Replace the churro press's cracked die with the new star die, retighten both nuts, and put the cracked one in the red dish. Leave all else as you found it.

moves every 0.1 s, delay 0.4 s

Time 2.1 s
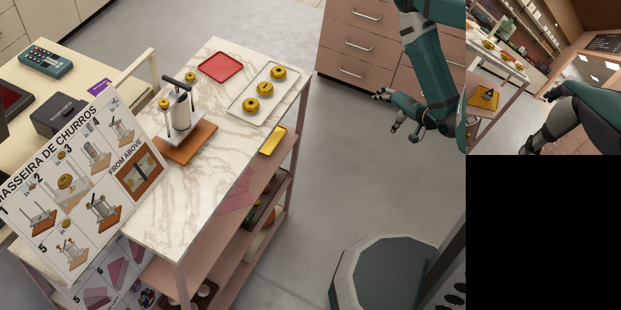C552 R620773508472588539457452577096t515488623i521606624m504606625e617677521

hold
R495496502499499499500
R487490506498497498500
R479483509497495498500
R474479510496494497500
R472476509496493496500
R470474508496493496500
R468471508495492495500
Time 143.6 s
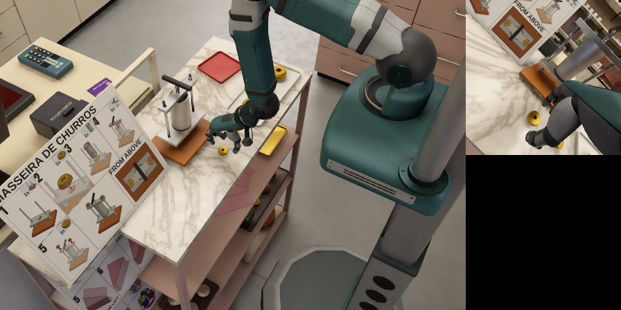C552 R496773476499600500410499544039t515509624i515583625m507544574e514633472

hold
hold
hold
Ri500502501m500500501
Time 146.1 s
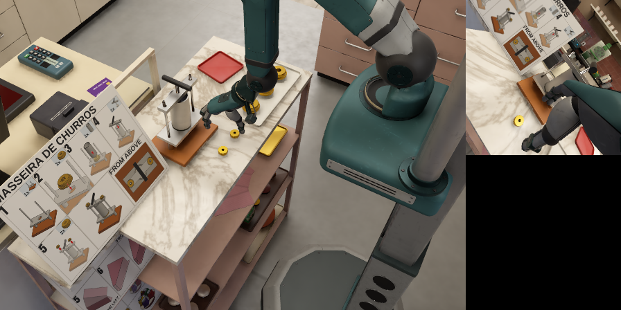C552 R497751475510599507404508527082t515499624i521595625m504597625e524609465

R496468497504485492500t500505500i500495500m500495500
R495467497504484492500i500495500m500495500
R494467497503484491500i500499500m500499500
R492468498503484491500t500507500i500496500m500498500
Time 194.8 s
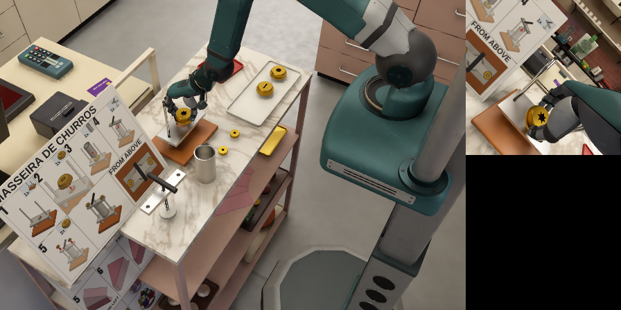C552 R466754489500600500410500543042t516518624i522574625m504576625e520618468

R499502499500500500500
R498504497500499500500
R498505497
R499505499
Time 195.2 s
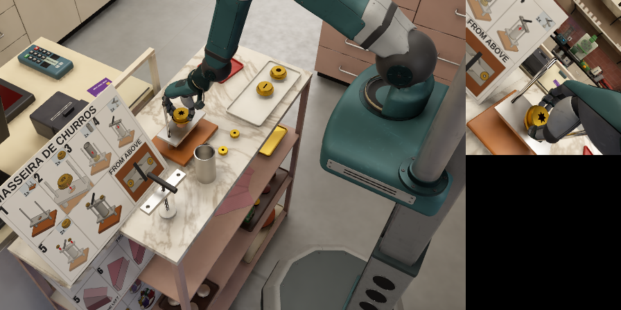C552 R465754490500600500410500543042t516518624i522574625m503576625e519618468

R500504500
R500504500
R500504500
R500504501
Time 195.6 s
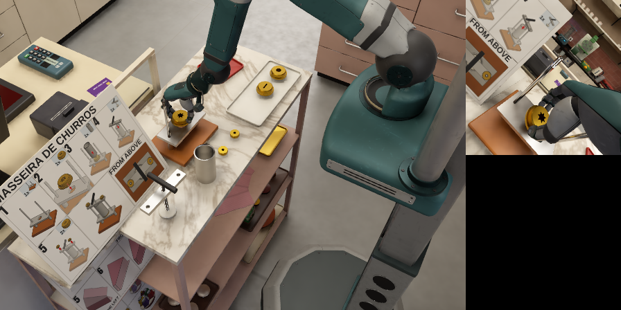C552 R464756489500600500409500542042t516518624i522574625m503576625e518620468

R500503500
R500502500
R500500500
Rt501521496m501491498
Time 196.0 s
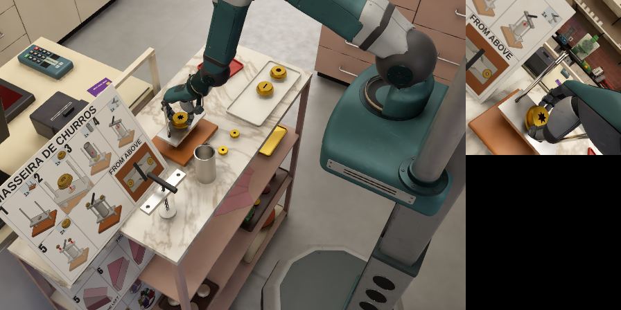C552 R464758489500600500409500542042t516518624i522574625m503576625e517622468

hold
hold
R500501500
R500503500
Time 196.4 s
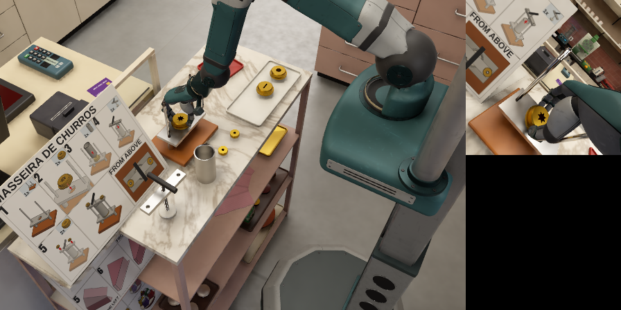C552 R464759489500600500409500542042t516518624i522574625m503576625e517623469

R500503500
R500503500
R500503500
R500503500
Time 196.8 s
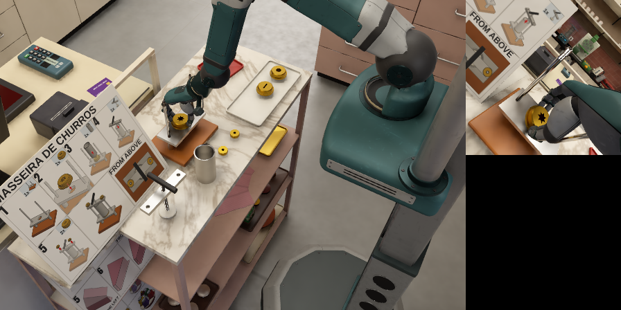C552 R464760489500600500409500542042t515518624i522573625m504576626e517623469

R500504500
hold
hold
R501503500
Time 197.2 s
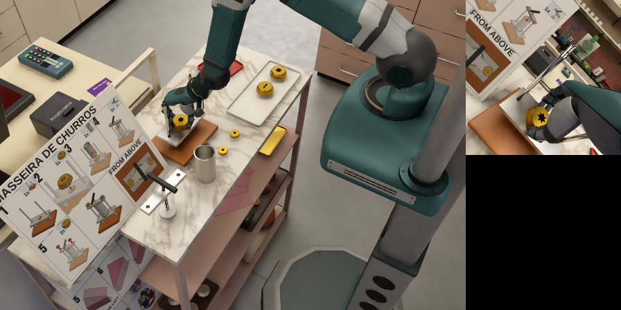C552 R464760489499600500409499542042t515517624i522573625m504576625e517624469

Rt501517497i499491498m501494498
R501502499t500506500i499497500m500498500
Rt500499500i500501500m500501500
Rt500497500i500503500m500503500
Rt500495500i500505500m500505500
R501502500t500488500i500514500m500513500
Rt500488500i499515500m500513500
Rt500494500m500507500
Rt500500499i499502500m500501500
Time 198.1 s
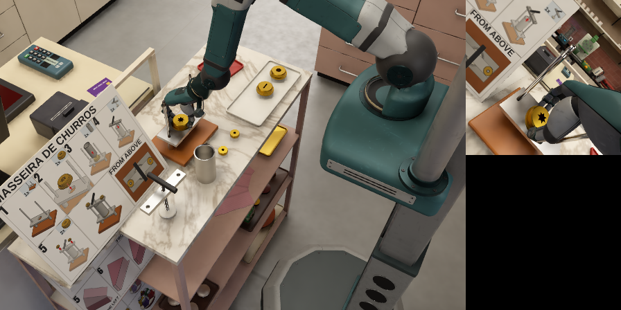C552 R464761489499600500409499542047t515514625i522575625m504577625e517624469

Rt500502500i500498500m500498500
Ri500497500
Rt500501500
R500499500t501500500i500501500
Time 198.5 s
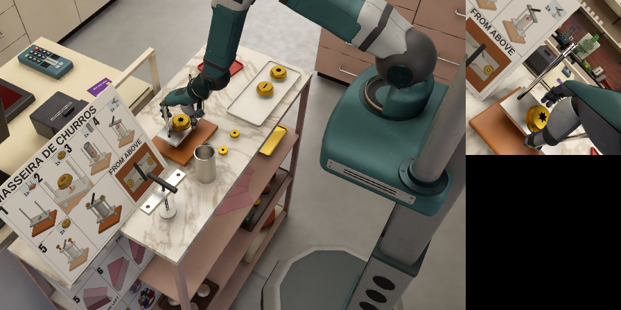C552 R464761489500600500409500542069t515505624i521590625m504589625e516624469

R500495500t500499500i500501500
R501490501t500498500i500502500m500502500
R502485501
R502483501t500498500i500502500m500502500
R501484501i500501500
R501487501500501500500
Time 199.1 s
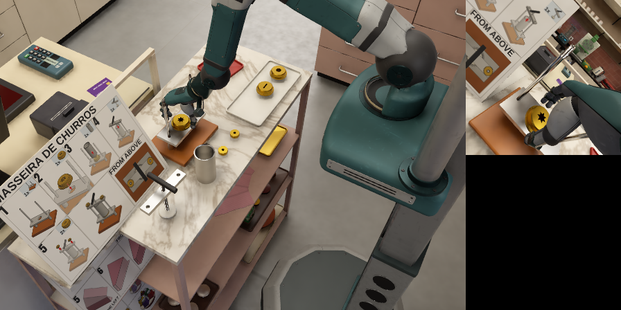C552 R464760489500600500409499542067t515506624i521588625m504588625e517624469

R501492501
hold
R500500500
hold
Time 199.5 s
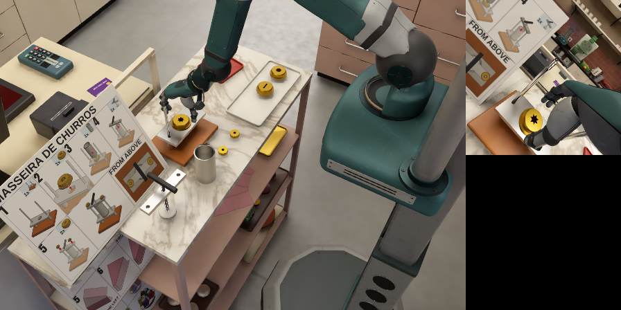C552 R465753489499600500409499542071t515504625i521590625m504590625e519618468

hold
R500500500500500500500
R501499499t500499500i500501500m500501500
R506495497
R512490494t500498500i500502500m500502500
R517487491
R520486488t500498500i500502500m500502500
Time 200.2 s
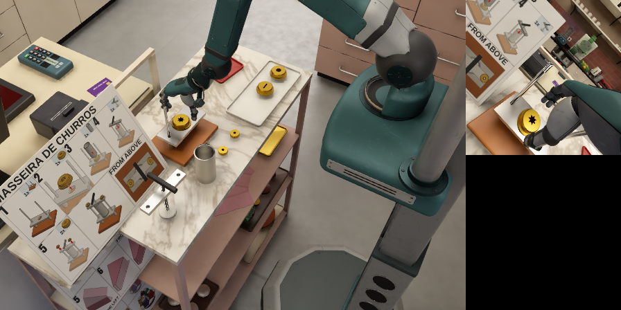C552 R465752489499600500410499543071t515503625i521590625m504590625e520617468

R523487485500499500500
R526490481500498499500t500498500i500502500m500503500
R526492477500497499500
R524493472500496500500
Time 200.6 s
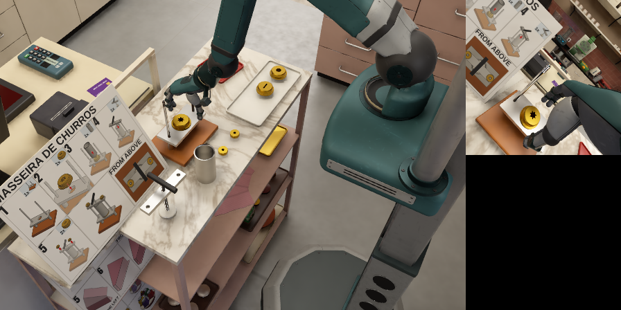C552 R470748487499600500409499542075t515502625i521592625m504592625e522613467

R517496467500494500500
R511501463500493500500
R504504460499491499500
R499506459499490499500m500499500
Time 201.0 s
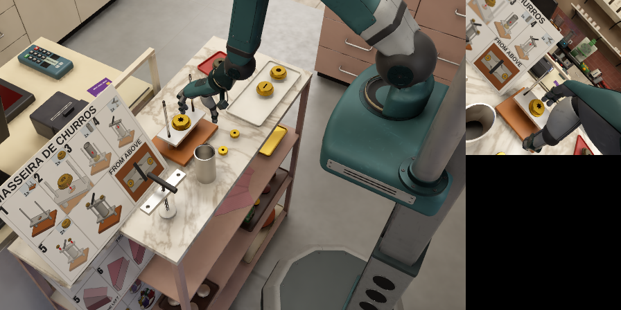C552 R480744478499600500408499540079t515500624i521594625m504594625e526606463

R497509466500491500500
R498514476500494500500i500499500
R499522486500497500500t500506500i500496500m500498500
R499528493t501500500i500499500m501500500
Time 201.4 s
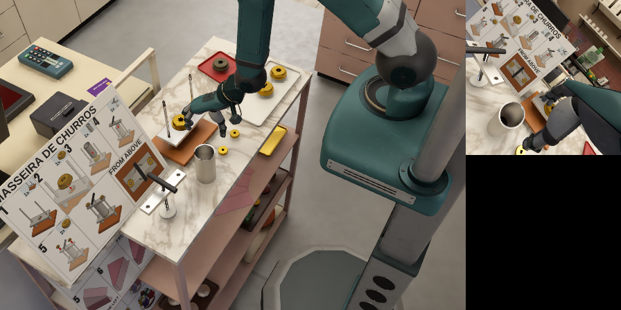C552 R484744464500600500404500529080t515500624i521594625m504595625e525604457

R500527497t500507500i500496500m500497500
R500521498500500500500t500499500i500501500m500499500
R500512499
hold
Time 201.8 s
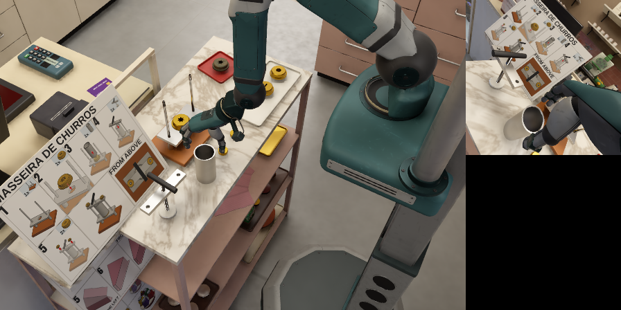C552 R484751455500600500402500522075t515502625i521592625m504593625e519609452

hold
hold
Rt500504500i500495500m500495500
hold
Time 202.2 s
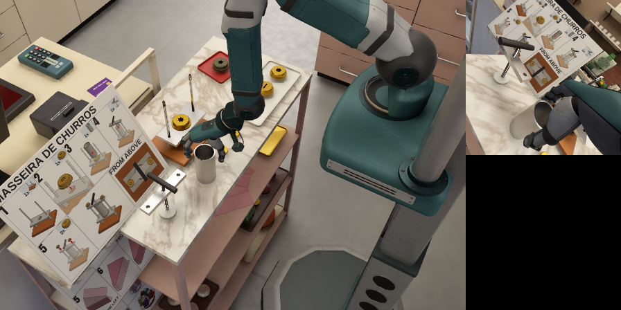C552 R484759455500600500402500521074t515502625i521592625m504592625e514618452

Ri500495500m500495500
Rt500504500i500495500m500495500
Rt500504500i500495500m500495500
Rt500504500i500495500m500495500
Rt500504500i500495500m500495500
Rt500504500i500495500m500495500
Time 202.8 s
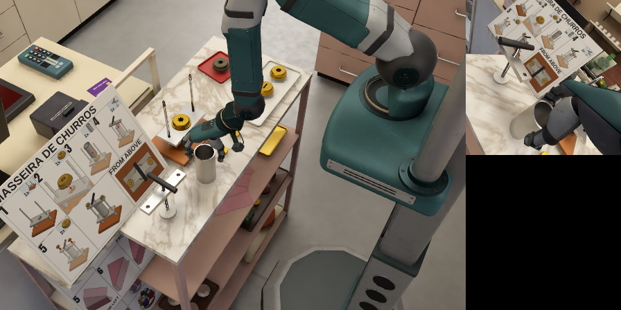C552 R484759455500600500402500521067t515505625i521587625m504587625e514618452

Rt500504500i500501500m501500500
Rt500504500i500501500m500501500
Rt500500499i500499500m500499500
Rt500508499i500492499m500495499
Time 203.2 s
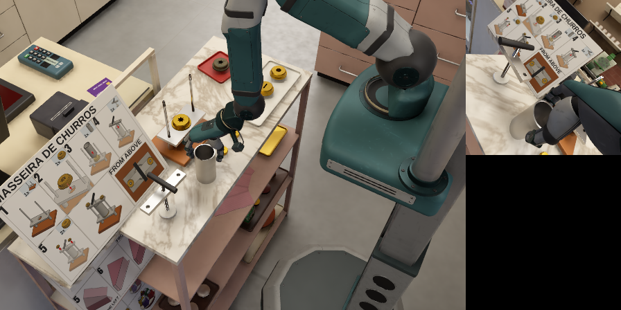C552 R483759455499600500402500521057t515509625i521582625m504582625e514618452

Rt501517498i500486499m500492499
Rt501523496i499483497m500490498
Ri499485498
Rt502524496i499483497m500490498
hold
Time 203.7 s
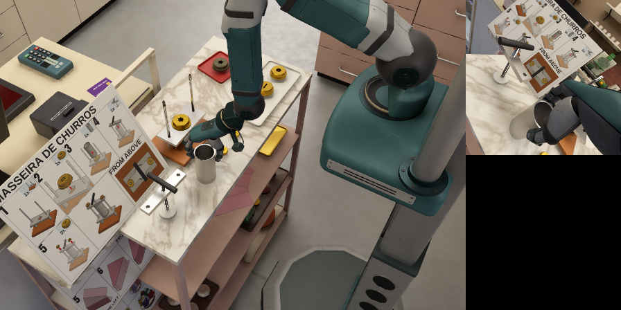C552 R483759455499600500402499521053t515513624i521581625m504581625e514618452

Rm501490498
hold
R501499500
R500497500
R500494500
R500490500
R500486501
R500484502
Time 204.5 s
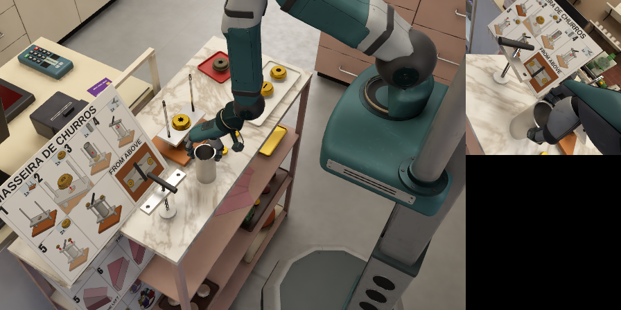C552 R484758455500600500402500521050t515514624i521579625m504579625e514618452

R500480504500501500500
R500479505
R501478507500502500500
R502478509500502500500
